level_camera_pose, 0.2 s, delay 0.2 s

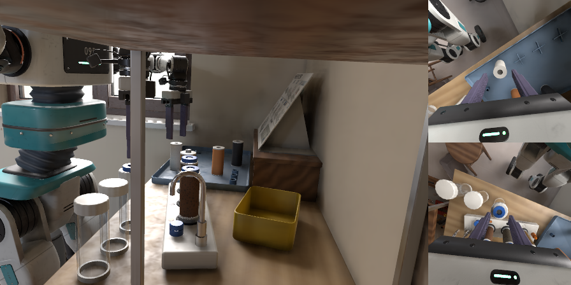R -173 183 714, 0 100 0, -10 0 99, 52. L -131 238 1189, 0 100 0, 52 0 85, 70. Base. Camera 381, 1 21 98, 100 -5 0
R457546429500600500490500599052 L467559547500600500552500585070 B500500500

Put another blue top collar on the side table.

R470544436
